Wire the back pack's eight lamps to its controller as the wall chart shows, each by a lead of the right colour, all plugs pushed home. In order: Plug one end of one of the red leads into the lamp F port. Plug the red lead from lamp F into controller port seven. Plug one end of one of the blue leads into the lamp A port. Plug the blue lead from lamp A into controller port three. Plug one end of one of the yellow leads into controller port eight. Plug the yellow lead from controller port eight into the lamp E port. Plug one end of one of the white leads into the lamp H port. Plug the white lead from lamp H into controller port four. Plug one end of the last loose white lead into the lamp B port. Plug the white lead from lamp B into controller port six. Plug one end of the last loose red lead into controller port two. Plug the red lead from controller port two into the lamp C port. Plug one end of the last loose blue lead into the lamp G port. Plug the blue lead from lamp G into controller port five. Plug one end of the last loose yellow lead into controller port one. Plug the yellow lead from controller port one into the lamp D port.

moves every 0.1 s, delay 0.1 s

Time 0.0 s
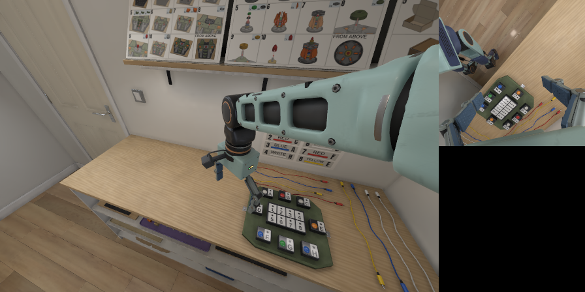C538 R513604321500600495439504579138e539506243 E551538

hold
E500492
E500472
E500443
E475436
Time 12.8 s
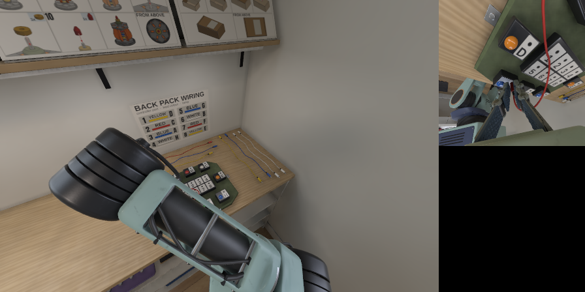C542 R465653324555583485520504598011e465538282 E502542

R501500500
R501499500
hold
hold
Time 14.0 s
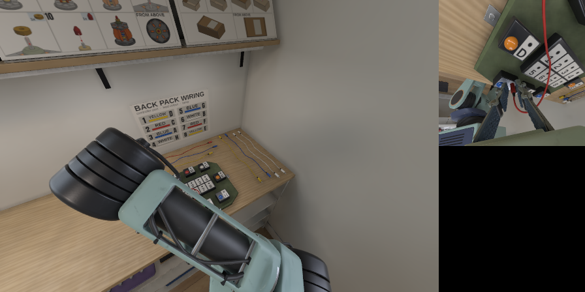C542 R465654324554583485520504598021e465538282 E502542

R498493500
R495486501
R490480502500501501500
R486476503501502503500
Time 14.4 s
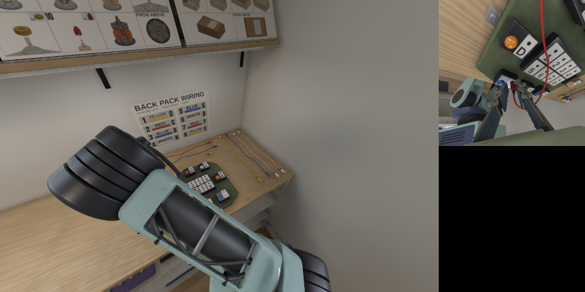C542 R464650324554583485520504598021e466536281 E502542

R481475505502505507500
R478478506503509512500
R478484507505511516500
R479490506506512518500
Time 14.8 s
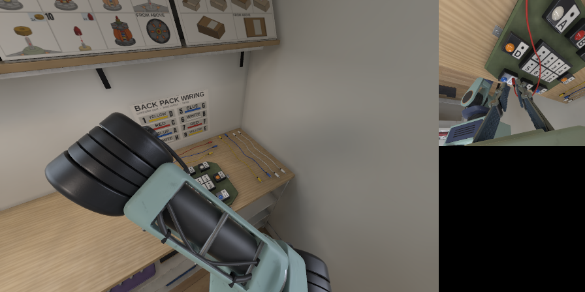C542 R455641326540590484529504596021e473529280 E502542

R481494505507513519500
R483496505508513519500
R485498504509512519500
R486499503510511518500
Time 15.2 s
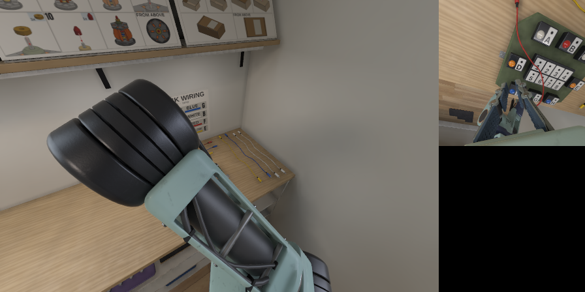C542 R446639328511599490545504589021e483520277 E502542

R486500502511511518500
R486501501512511518500
R486502501512511517500
R486502501513511517500e514490483
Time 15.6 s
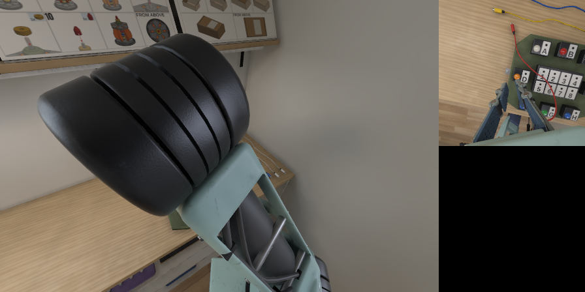C542 R439640330484598508559503581021e492512271 E502542

R486502500514511516500e508493480
R486502500514511515500e503496482
R485504501515511515500e499499489
R484505502516512514500e497501500
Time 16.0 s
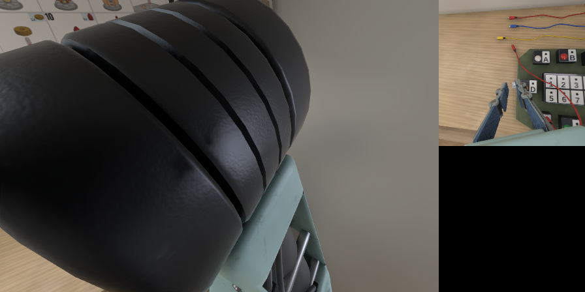C542 R431641330465588531571503570021e494511264 E502542

R485506502516513512500e491505507
R481507502516514511500e478512504
R477510502515515510500e463521493
R473511503514516508500
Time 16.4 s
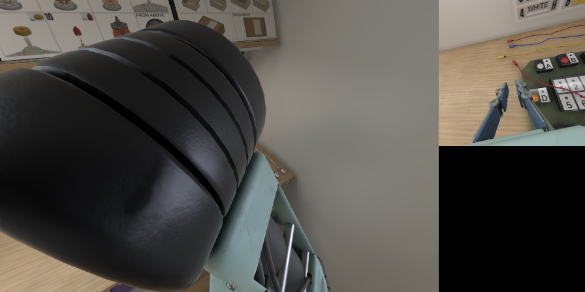C542 R422644333461569561585502552021e485516265 E502542

R471516506511517505500
R472521509508516503500
R477524511505512501500
R484523509502508501500
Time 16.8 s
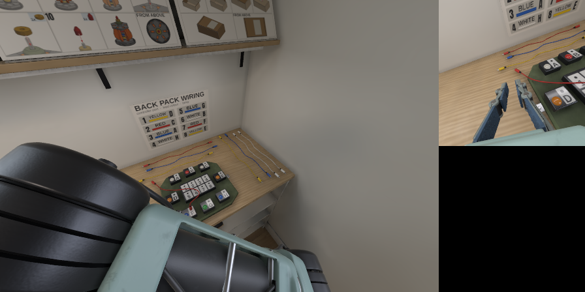C542 R412651336472558576594501533021e466532259 E502542

R491517507501504501500
R496510505500501500500
R498504502
hold
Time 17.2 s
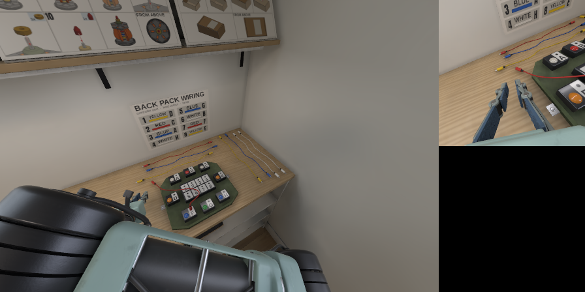C542 R408658339477557579596500528021e461538260 E502542

hold
hold
R501501504500496500500
R502502510500491500500
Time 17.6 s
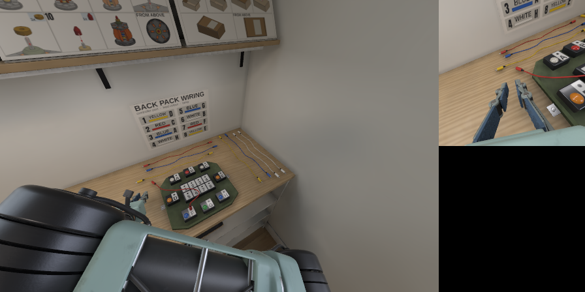C542 R408658339476558578596501529021e461537260 E502542

R504503517500486500500e507494525
R505505521500482500500e514492548
R505507523499479500500e522492567
R504505522499479501500e530495572
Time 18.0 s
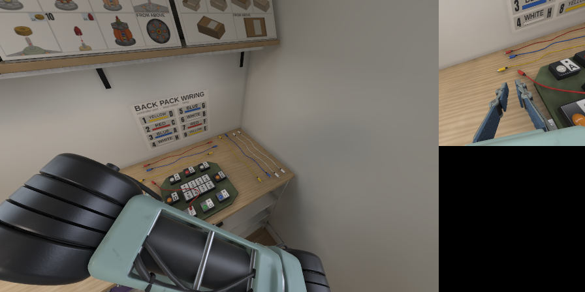C542 R410660347460558571587500549021e467535278 E502542

R504504522500479501500e535499570
R504504524500478501500e540503567
R504505525499477501500e545507564
R504506524499477501500e548511559
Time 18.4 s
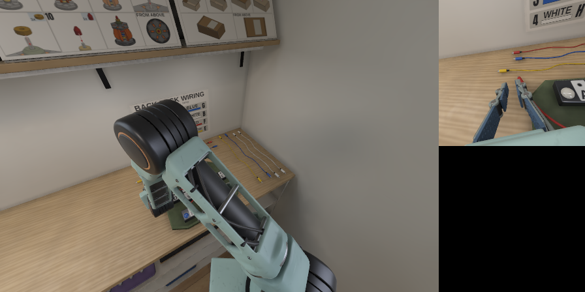C542 R412663357437558552564500576021e483536306 E502542

R503507520500482501500e540514547
R501509514500489500500e527515533
R499510507500494500500e515513521
R499508503e508510513
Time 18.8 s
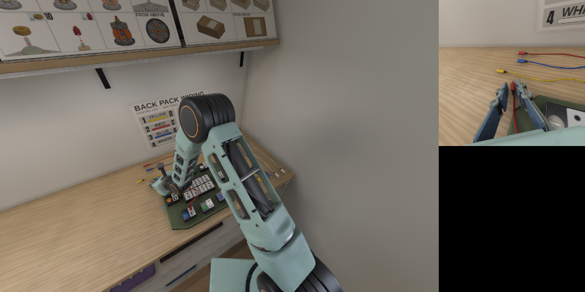C542 R412666363429558540549500587021e495541320 E502542

R499504501e505506507
R499501501
hold
hold
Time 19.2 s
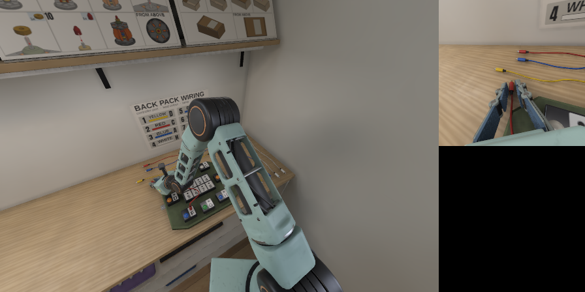C542 R412667363429558540549500587021e496543322 E502542

R500500500500500500479
hold
hold
hold
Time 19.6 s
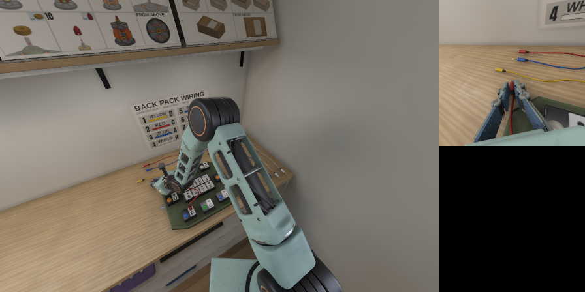C542 R412667363428558540549500587012e496543322 E502542

hold
hold
R500495500
R501489499e509492499
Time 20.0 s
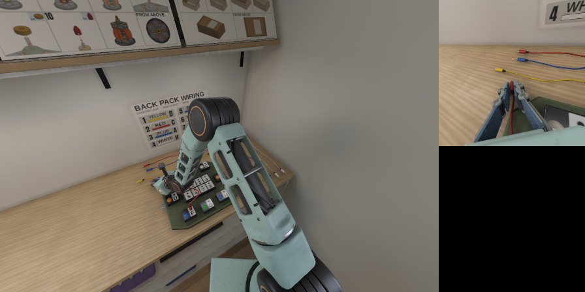C542 R412667363429558540549500587011e496542322 E502542

R505479499498500497500e520482497
R510470499496499493500e530472492
R518464498492498488500e536464485
R526465498490498484500e533463478
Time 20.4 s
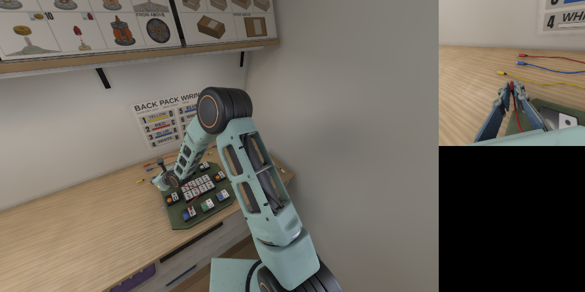C542 R417655362434567535548501588011e507531318 E502542

R531470497489497481500
R533477495488497480500
R532482495488497479500e492482472
R531486495488497479500e484489477
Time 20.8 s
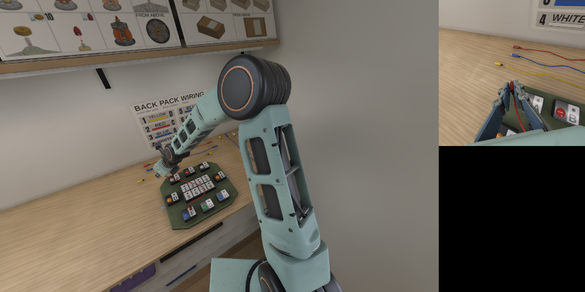C542 R432645360456587520545503589011e512520306 E502542

R530488495488497478500e484496487
R532492497489497478500
R533495498489497478500
R533496497489497477500
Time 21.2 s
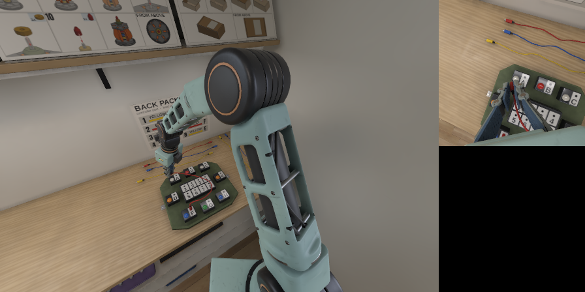C542 R444641357480598504542505591011e506520304 E502542

R534498496490497477500
R533500495490497477500
R534501495490497477500
R534504495491497477500
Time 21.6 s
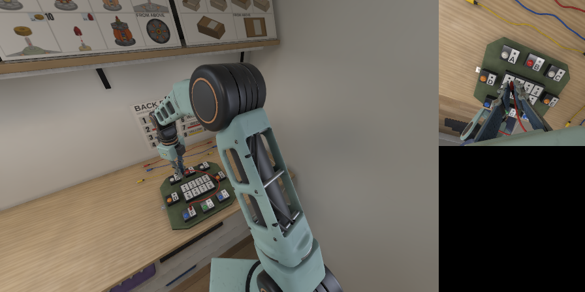C542 R461639354517598486539506592011e499526308 E502542

R532509495491497478500
R528513496492497480500
R522517497494497485500
R515518498496498490500
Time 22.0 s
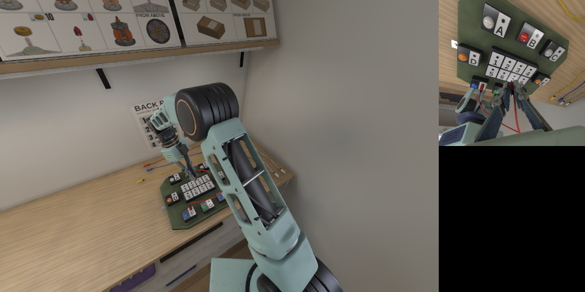C542 R474643352544587476537507593011e491536313 E502542

R509517499498499495500
R503516500
R500512500
R499507500501500500500
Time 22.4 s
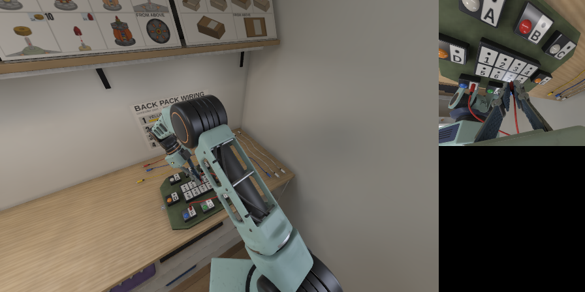C542 R477649352548584475536507593011e488541316 E502542

hold
hold
R500500500
hold
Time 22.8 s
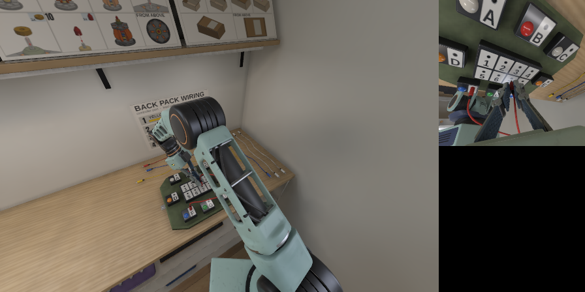C542 R476650352548584476536506593011e488541316 E502542

hold
R502501499504500506500
R503503499508500513500
R503505498507500511500
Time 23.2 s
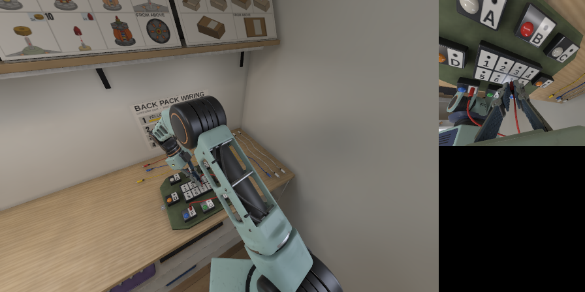C542 R477651352543588479536504593011e492535313 E502542

R501508499e508495500
R499511501
R499512500
R499510500500500501500
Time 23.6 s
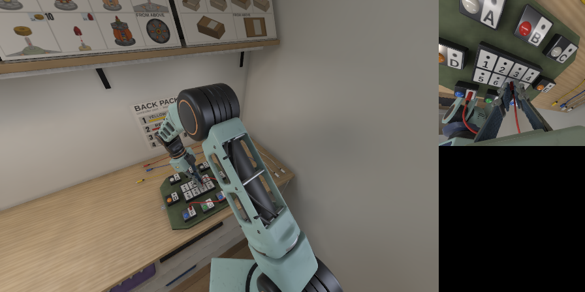C542 R477654352538591483536503593011e493534314 E502542

hold
R500504500
R500502500
R500501500
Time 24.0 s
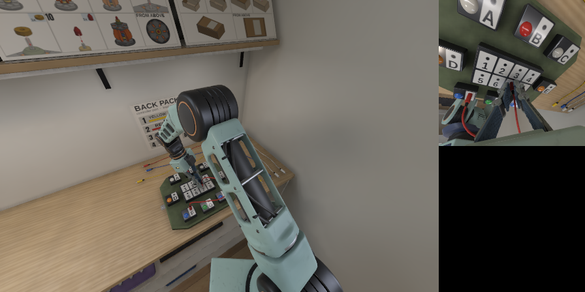C542 R477654352537591483536503593011e493534313 E502542

hold
hold
R499500500
R499499500
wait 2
R500501500
R500503500500500500514
R500503500500500500510
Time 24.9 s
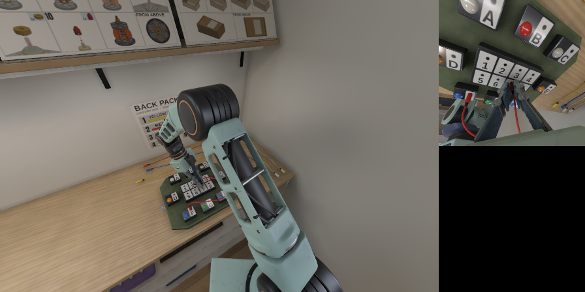C542 R477654352537591483536503593012e493534313 E502542

hold
hold
R500499500
R498493501
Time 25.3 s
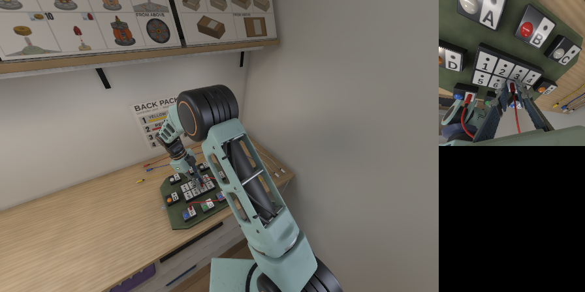C542 R477655352537591483536503593021e493534313 E502542

R497486502
R495477502500499501500
R493469503500498502500
R491459505500496504500
